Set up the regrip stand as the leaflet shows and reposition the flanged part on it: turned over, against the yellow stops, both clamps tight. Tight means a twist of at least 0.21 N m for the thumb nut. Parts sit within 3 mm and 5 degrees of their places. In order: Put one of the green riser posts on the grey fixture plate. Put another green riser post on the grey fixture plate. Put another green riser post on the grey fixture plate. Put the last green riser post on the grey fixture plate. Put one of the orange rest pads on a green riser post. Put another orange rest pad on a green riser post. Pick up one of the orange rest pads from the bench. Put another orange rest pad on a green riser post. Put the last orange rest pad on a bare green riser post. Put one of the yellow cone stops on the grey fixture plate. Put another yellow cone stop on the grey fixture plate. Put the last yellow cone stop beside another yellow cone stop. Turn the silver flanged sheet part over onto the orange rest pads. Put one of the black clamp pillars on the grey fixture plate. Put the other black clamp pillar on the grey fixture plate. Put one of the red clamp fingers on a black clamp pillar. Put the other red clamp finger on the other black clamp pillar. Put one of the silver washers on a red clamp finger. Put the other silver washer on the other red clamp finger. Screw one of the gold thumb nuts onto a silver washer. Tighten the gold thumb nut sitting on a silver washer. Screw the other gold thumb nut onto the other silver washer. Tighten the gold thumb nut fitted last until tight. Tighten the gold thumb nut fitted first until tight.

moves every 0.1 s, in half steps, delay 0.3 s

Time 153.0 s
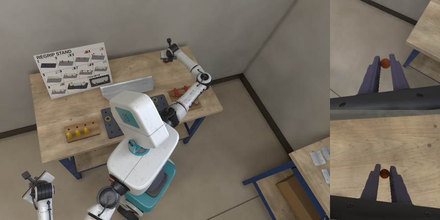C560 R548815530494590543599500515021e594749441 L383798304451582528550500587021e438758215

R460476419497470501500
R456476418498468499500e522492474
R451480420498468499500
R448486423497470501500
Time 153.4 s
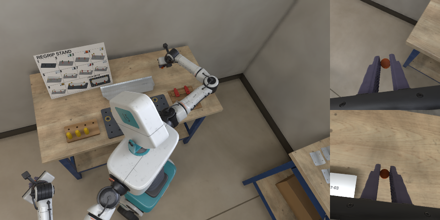C560 R540810512484590540593500536021e602744432 L383798304451582528550500587021e438758215

R445490425497474501500
R443490426500478500500
R440492429500480500500e495508509
R436496432497480501500
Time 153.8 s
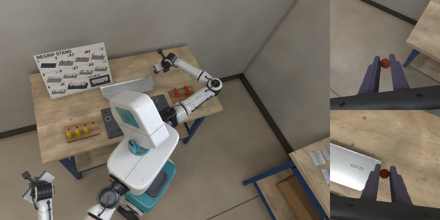C560 R529806495476591535583500556021e606742427 L383798304451582528550500587021e438757214

R436498434497480501500
R434500433500482500500
R431496435500482500500
R431496436500482500500
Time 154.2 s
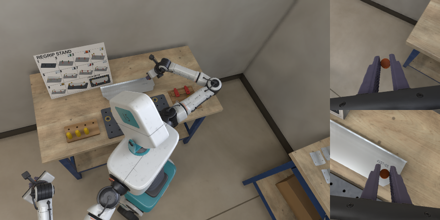C560 R516804480471591531573500568021e605743429 L383798304451582528550500587021e438757214

R433498435498482499500
R436498434498480499500
R435498436499480502500
R434496438499482502500
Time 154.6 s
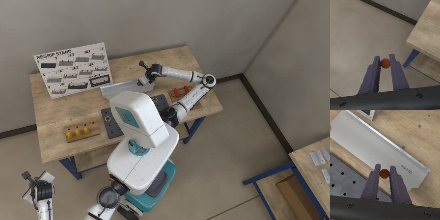C560 R501804466468591527563499577021e598747437 L383798304451582528550500587021e438757214

R433496435500482500500
R432498433500482500500
R430500432500482500500
R430502432500482500500e398534533
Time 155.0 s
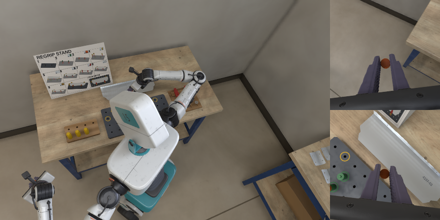C560 R487803452464591522552500586021e586754447 L383798304451582528550500587021e438757214

R431502435499482502500
R433500437499482502500
R435500436500482500500
R435500436500482500500
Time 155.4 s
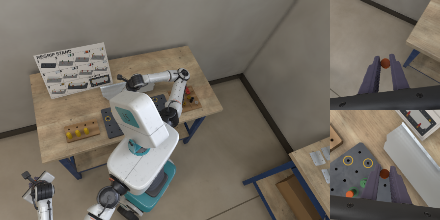C560 R472803437462591517540499592021e565763456 L383798304451582528550500587021e438757214

R433500435499482502500
R431500435499482502500
R431500435500482500500
R433500435500480500500
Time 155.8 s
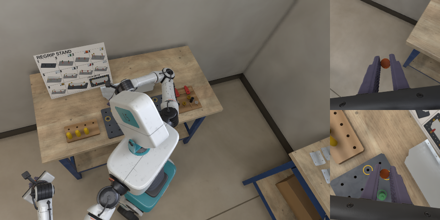C560 R459803425460591512528500596021e543768459 L383798304451582528550500587021e438757214

R433500435499480502500
R433500435499482502500
R438498439499484502500
R448498447499486502500
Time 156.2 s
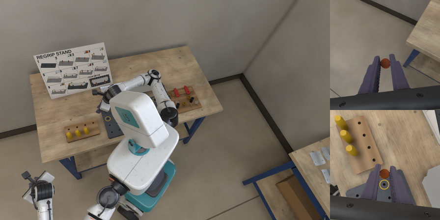C560 R442803409459591506513500599021e522770455 L383798304451582528550500587021e438757214

R461500459499488502500
R475502475499492502500
R487500487
hold
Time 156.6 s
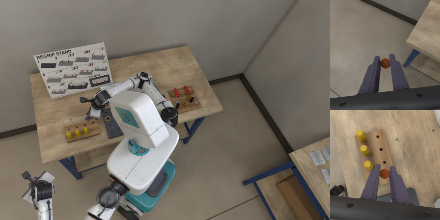C560 R430803398458591501502500600021e506769448 L383798304451582528550500587021e438757214

R500500500500500500500
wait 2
B500500495
B500500487
B500500476
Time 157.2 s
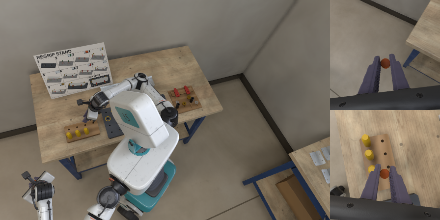C560 R427803394457591499499500600021e503769446 L383798304451582528550500587021e438757214

R499500502 L499500502 B500500466
R501500503 B500500457
L501500503 B500500450
B500500442
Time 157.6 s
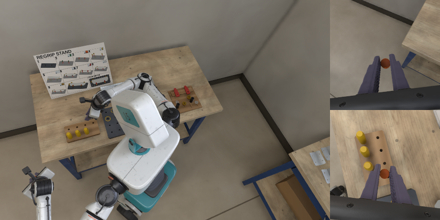C560 R431803399458591502504500600021e508769447 L382798311452582531554500584021e434757218

B500500435
L499500502 B500500430
B500500426
R502500501501502498500 B500500423
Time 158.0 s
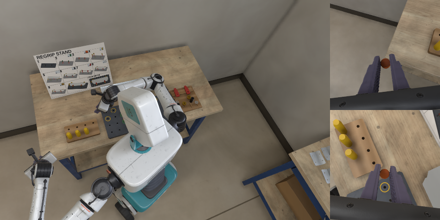C560 R444803413458591509520500598021e526769447 L381798334458582538567500574021e419757232

B500500421
R500500500500500500500 B500500420
B500500420
B500500422
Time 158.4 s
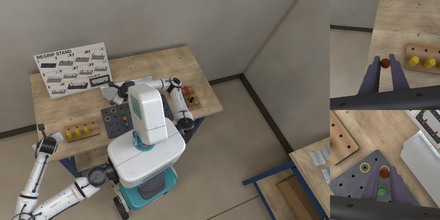C560 R466803428462591518542500591021e553769443 L387798365468582546582500557021e401757257

B500500426
B500500430
B500500436
B500500442
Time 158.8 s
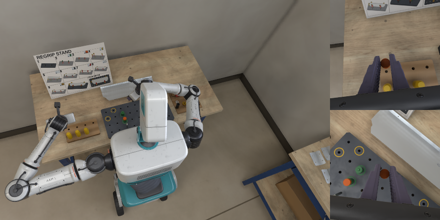C560 R493803438467591527563500578021e581769432 L401798396480583553593500536021e388757289

B500500450
B500500458
R498500499 L499500497 B500500467
B500500476
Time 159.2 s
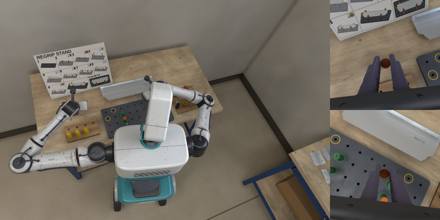C560 R515803442473591532576500565021e601769418 L416798418490582556598500518021e383757316

B500500486
R497500501 L498500499
hold
hold
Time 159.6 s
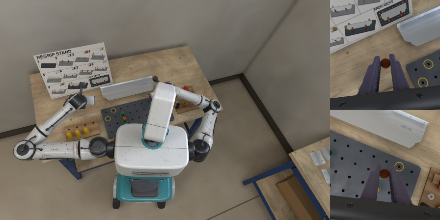C560 R525803442476591535582500557021e610769409 L425798427495582556600500508021e383757330

hold
hold
R498512499
R498528499
R497542497500498500500
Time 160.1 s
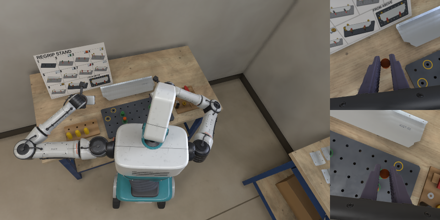C560 R525804442476591535582500557021e610769408 L425798427496582557600500508021e383757331

R497550497
R497552497500498500500
R499550497500498500500
R499538497
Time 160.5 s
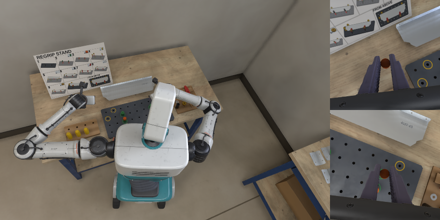C560 R525809442476591535582500558021e611772408 L425798427496582556600500508021e383757331

R498522499
R498510499
hold
R498500499500498500500
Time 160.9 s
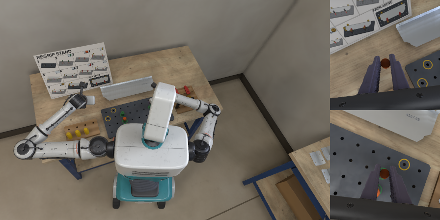C560 R524819441476591534581500559021e612777406 L425798427496582557600500508021e383757331

hold
hold
hold
R500504500
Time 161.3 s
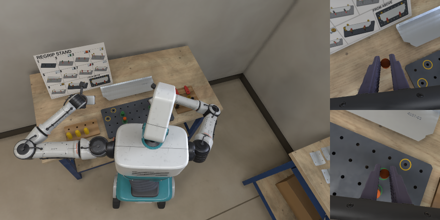C560 R524821441475591534581500559021e612777405 L425798427496582557600500508021e383757331

R500508500
R502510501
R502508501
R500506500
R500508500
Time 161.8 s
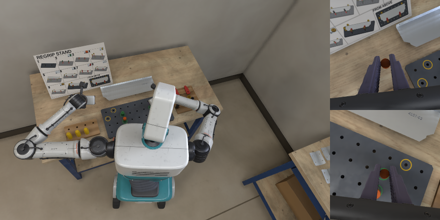C560 R524821441475591534581500559021e612778405 L425798427496582557600500508021e383757331

R500510500
R500510500
R500508500
R502508501
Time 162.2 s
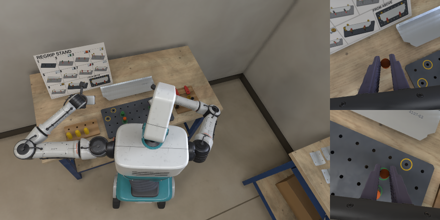C560 R524823441475591534581500559021e612779405 L425798427496582557600500508021e383757331

R502508501
hold
hold
R500506500500500500515
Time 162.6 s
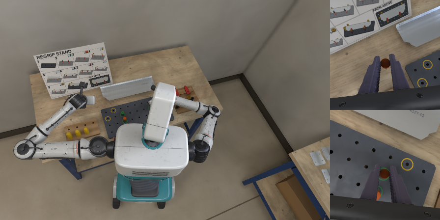C560 R524824441475591534581500559021e613779405 L425798427496582557600500508021e383757331

R500504500
hold
hold
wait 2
R500498500
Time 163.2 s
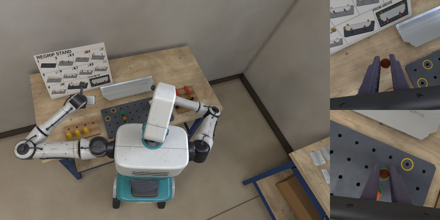C560 R524825441475591534581500559031e613779405 L425798427496582557600500508021e383757331

hold
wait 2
R503482497 L513502500500508500500
R506460496 L528502499500516500500
R510440495 L541504497500526500500
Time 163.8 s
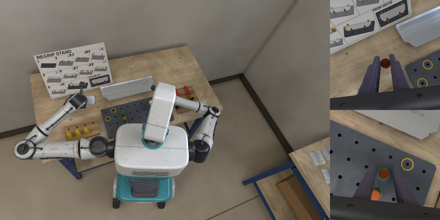C560 R524825441475591534581500559036e613779405 L425798427496582557600500508021e383757331

R516430495498502499503 L548506495500532500500
R530436498496504499500e509472503 L552508496501534498500
R546450503493506496508 L552508496501534498500
R564466509489510494500 L553508499500534500500
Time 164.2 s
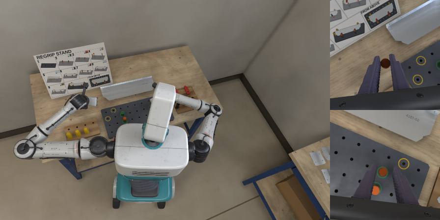C560 R526815440475590534581500559036e614776405 L432799427504582557600500493021e383757331

R577474515487512494504 L555506500500534500500
R583480517487514496500 L556506498500534500500
R581482517489514496505 L554506497500534500500
R580484519489514494500 L553506495500534500500
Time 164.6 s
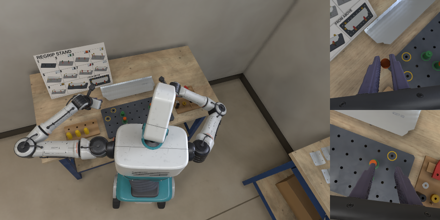C560 R537805441479593530584501554048e618770405 L443801426518582554595500468021e383757333

R582484521487512494505 L553508495500534500500
R583484517487512494500e530470481 L552508496500534500500
R582484515487514494504 L554506497501534498500
R581482517487514494500e525466481 L552506496501534498500
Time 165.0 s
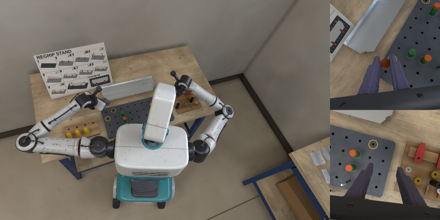C560 R553801444484596525589503546053e626766400 L454802425530582548585500448021e383756338

R580482519487512494505e523462482 L550508496500534500500
R583484517488512492500e520462484 L551510494500532500500e502494524
R583484517489514494505e516464484 L551514494500532500500
R579480516489514494500e513466486 L546520496500528500500
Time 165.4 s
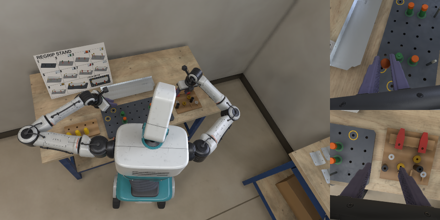C560 R573797449491598515593503536067e633760396 L467804424543582538566500425021e383754346

R577482515489512494503e508464490 L535534497498522499500e510506539
R573484514489512494500 L521548501500512500500
R567484514491512495500e498478499 L510554501500504500500
R551490511493508496500 L506546500
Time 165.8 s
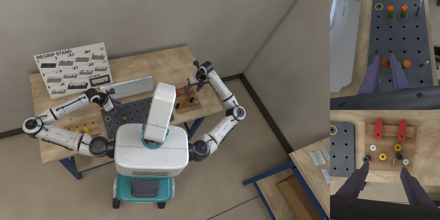C560 R590793452496600507596502527075e636752392 L477808423550582527548500412021e385753356

R533494507495504496500e498482499 L503536499
R516496503 L500520500
R504498501501502498505 L498506499
hold
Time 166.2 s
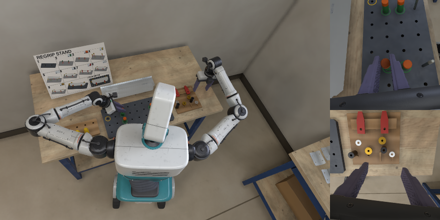C560 R603790455499600500598501519075e637747391 L480818423551582525545499410021e386756360

hold
hold
R500500500500500500505
R500500500500500500497
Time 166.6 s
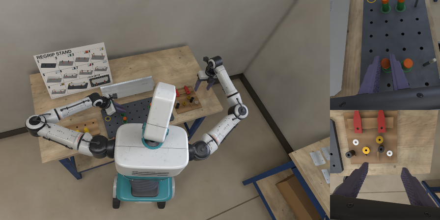C560 R605790455500600500598500518075e637745391 L479820423551582525545500411021e386756360

hold
hold
L500502500
L501506498
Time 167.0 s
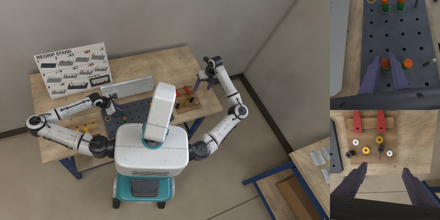C560 R605790455500600500598500518077e637745391 L479820423551582525545500411021e386756360

L503510497
L504510495
L503508497
L500508500
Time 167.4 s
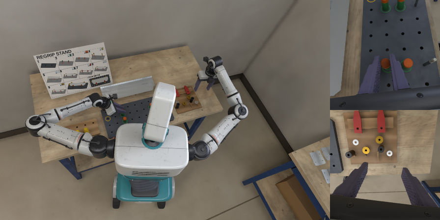C560 R605790455500600500598500518077e637745391 L479821423551582525545500411021e386756360

L499508502
L499508502
L500506500
L501506498
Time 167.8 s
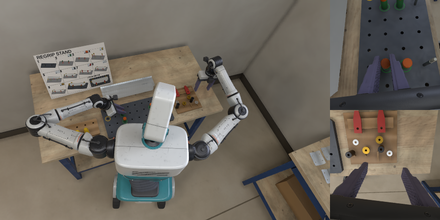C560 R605790455500600500598500518077e637745391 L480823423551582525545500411021e386757360

L500508500
L500508500
L500510500
L500510500
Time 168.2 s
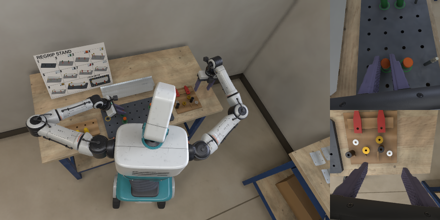C560 R605790455500600500598500518077e637745391 L480824423551582525545500411021e387757361

L500500500
hold
hold
hold
hold
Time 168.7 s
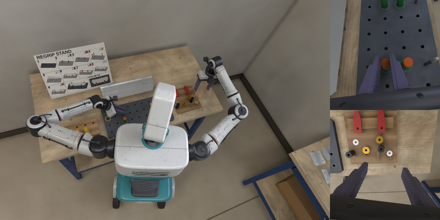C560 R605790455500600500598500518077e637745391 L480824423551582525545500411021e386757360

hold
L500500500500500500515
hold
hold
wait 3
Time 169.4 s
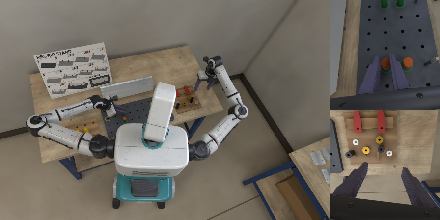C560 R605790455500600500598500518077e637745391 L480824423551582525545500411021e387757361

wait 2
L498480499
L499456497
L496436494
L486432491499500502504
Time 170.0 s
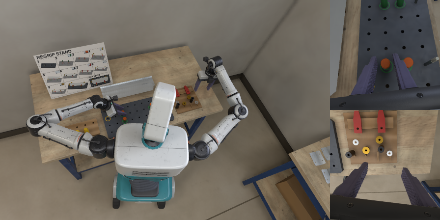C560 R604790455500600500598500518077e637745391 L480824423551582525545500411036e387757361

L466450476494502511500
L445476458492504518500
L429494448490504524500
L420502443487504525500
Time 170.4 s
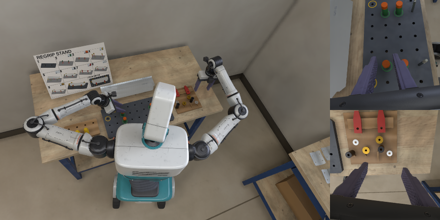C560 R605790455500600500598500518077e637745391 L477811421549583525545500411036e386755357

L418504443487504525500
L418504443487504525500
L417504445487504525500
L417504445487506525504
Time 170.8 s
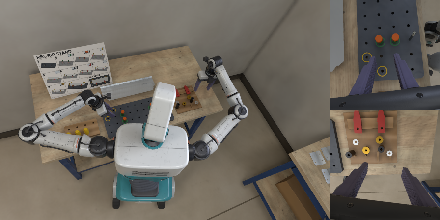C560 R605790455500600500598500518077e637745391 L462809410535592517542501409040e384754348

L417504445487506525500
L418502443487504525500
L420508443487504527500e503510461
L428518450489504526500
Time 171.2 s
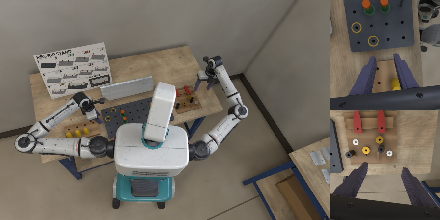C560 R605790455500600500598500518077e637745391 L444809398518598508539501408040e383755337

L451538469492502516500
L475554485
L491550495e504504487
L498538499500500500503
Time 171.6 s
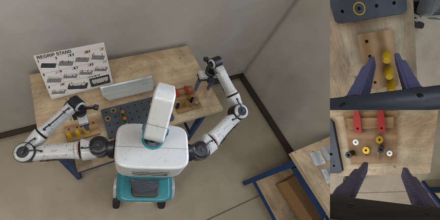C560 R605790455500600500598500518077e636746391 L428812387501600501536501407044e383757327

L502528501
L501524498
L500522500
L500518500500500500495
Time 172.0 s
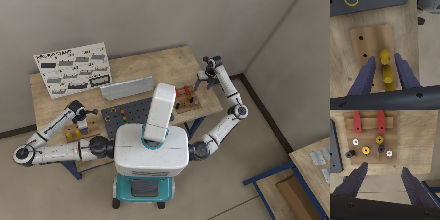C560 R605790455500600500598500518077e636746391 L426822386500600500536500407044e384758324

L501512503
L502508501
L500504500500500500505
hold
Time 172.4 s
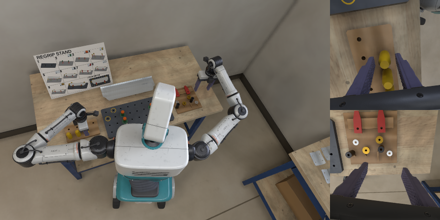C560 R604790455500600500598500518077e636746391 L426826386500600500536500407047e384757324

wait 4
L500500500500500500460
L500502500500500500460
L500502500500500500460
L500500500500500500462
hold
